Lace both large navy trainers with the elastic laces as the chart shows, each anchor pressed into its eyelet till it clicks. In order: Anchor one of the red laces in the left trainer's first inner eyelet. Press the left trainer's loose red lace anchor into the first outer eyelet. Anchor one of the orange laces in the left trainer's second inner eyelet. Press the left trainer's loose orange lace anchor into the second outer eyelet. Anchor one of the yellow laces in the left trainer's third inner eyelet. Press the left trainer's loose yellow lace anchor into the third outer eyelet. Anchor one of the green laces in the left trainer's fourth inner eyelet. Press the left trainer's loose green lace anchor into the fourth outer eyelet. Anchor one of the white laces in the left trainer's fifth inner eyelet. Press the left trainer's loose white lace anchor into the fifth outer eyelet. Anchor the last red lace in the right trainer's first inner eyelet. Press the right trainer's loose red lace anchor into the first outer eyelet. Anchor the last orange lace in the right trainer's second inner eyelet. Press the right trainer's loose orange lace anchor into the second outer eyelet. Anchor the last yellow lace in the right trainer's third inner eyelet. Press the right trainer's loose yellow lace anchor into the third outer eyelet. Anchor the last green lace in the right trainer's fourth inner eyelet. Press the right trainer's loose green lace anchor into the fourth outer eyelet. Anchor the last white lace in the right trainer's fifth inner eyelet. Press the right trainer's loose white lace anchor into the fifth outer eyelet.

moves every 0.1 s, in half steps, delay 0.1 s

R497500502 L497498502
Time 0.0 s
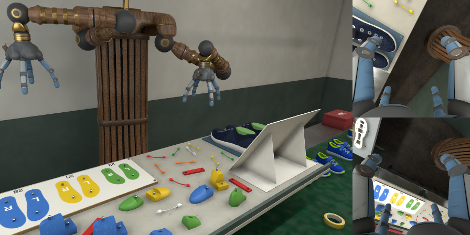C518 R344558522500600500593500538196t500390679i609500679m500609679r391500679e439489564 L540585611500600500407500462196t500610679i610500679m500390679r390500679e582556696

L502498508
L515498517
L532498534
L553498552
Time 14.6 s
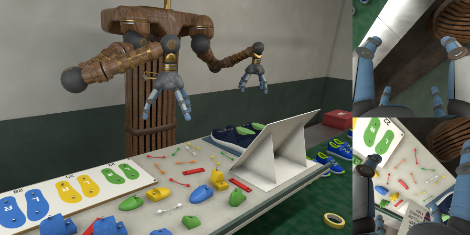C518 R494580517500600500583500555196t500391679i647500657m500609679r354500657e397548513 L639585703500600500421500438196t500610679i610500679m500390679r390500679e580556778

R485546509500476500500t500512500m500489500e460462508
R473574514500462500500t500509500m500489500e443442513
R464594517500452500500t500506500m500489500e441458522
R460602519501446497500t500505500m500489500e446500535
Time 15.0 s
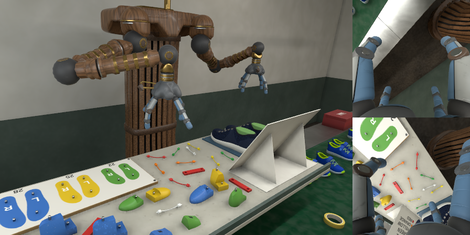C518 R490593519499600500569501572171t500404679i646500658m500595679r354500657e389540515 L639585703500600500421500438196t500610679i610500679m500390679r390500679e580556778

R461608521501444497500t500505500m500489500e452528541
R461610521499444498500t500507500m500489500
R466606521500444500500t500508500m500489500
R467598520500448500500t500508500m500489500
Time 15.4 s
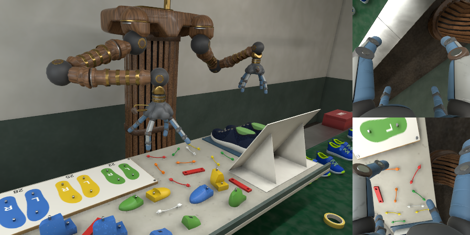C518 R482617523500600500532500595149t500412679i646500658m500581679r354500657e379543522 L639585703500600500421500438196t500610679i610500679m500390679r390500679e580556778

R474580515499458498500t500508500m500488500
R480552510499472498500t500508500m500488500
R488526507500484500500t500508500m500488500
R495510503t500508500m500488500
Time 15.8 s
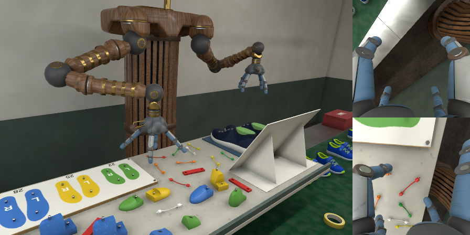C518 R477632526500600500504500600125t500423679i646500658m500567679r354500657e375546527 L639585703500600500421500438196t500610679i610500679m500390679r390500679e580556778

Rt500508500m500488500
Rt500511500m500487500
Rt500512500m500487499
Rt500512500m500487494
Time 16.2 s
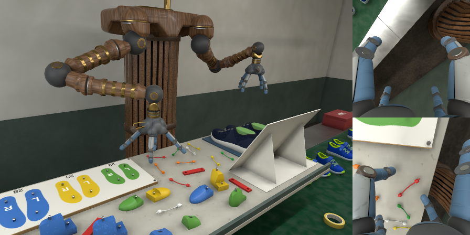C518 R477633526499600500503500600098t500435679i646500658m500552679r354500657e375546527 L639585703500600500421500438196t500610679i610500679m500390679r390500679e580556778

Rt500513500m500487489
Rt500513500m500488486
Rt500513495m500489490
Rt500513489m500489494
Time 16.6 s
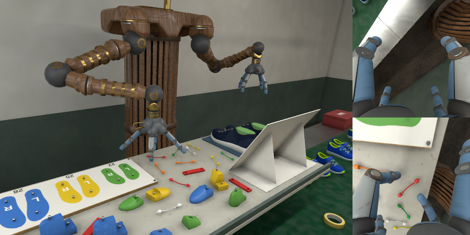C518 R477633526499600500503500600065t500451679i646500658m500535666r354500657e375546527 L639585703500600500421500438196t500610679i610500679m500390679r390500679e580556778

Rt500511487m500490498
Rt500511489m500489499
Rt500510494m500495500
Rt500508497m500495500
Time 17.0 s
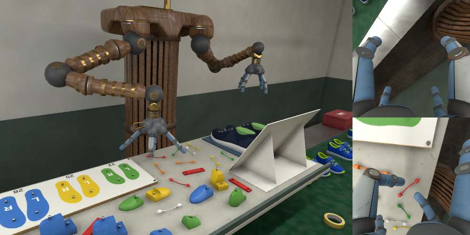C518 R477633526499600500503500600040t500465666i646500658m500524663r354500657e375546527 L639585703500600500421500438196t500610679i610500679m500390679r390500679e580556778

Rt500506499m500496500
Rt500504500
Rt500504500
R497502502t500506500
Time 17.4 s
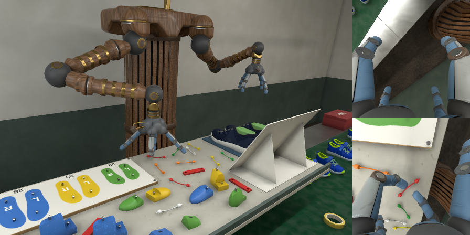C518 R477633526499600500503500600026t500474663i646500658m500519663r354500657e375546527 L639585703500600500421500438196t500610679i610500679m500390679r390500679e580556778

R494512501499504498500
R492520502499506498500t500502500
R492524502498506501500t500501499i499500501m500497498r501500501
R495524503t500502500i500500499m500501500r501500500
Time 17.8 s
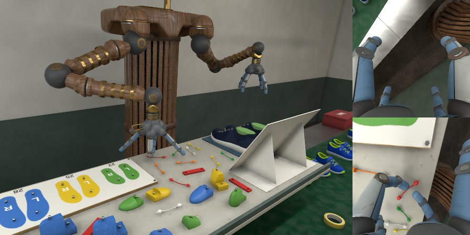C518 R476636526500600500506500600019t500479663i646500658m500518663r354500657e374547528 L639585703500600500421500438196t500610679i610500679m500390679r390500679e580556778

R498518501m500501500
Rr499500499
R498502501i503500497r497500497
R497500502i503500497r497500497
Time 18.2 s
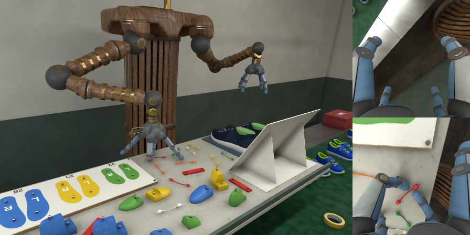C518 R476640526499600500507500600018t500481663i641500662m500518663r358500661e374549529 L639585703500600500421500438196t500610679i610500679m500390679r390500679e580556778

Ri503500497r495500496
Rr495500496
Ri503500497
Rt500502500i506500495m500498500
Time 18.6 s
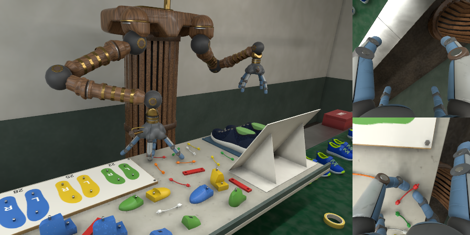C518 R476640527499600500507501600018t500482663i640500663m500519663r355500659e374549529 L639585703500600500421500438196t500610679i610500679m500390679r390500679e580556778

Rt500505500m500495500r499500499
Rt500505500
Rt500505500i503500497m500495500
Rt500505500m500495500
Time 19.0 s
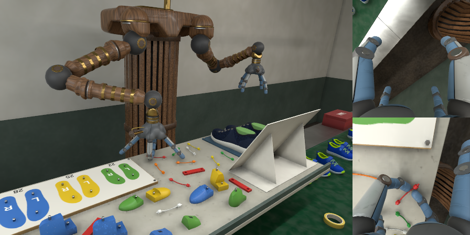C518 R476640527499600500507501600009t500486663i645500658m500514663r354500657e374549529 L639585703500600500421500438196t500610679i610500679m500390679r390500679e580556778

Rt500505500m500495500
Rt500505500m500495500
Rt500500499m500499499
Rt500502498i502500498m500496497r503500502
Rt500504497i498500502m500494496r507500506
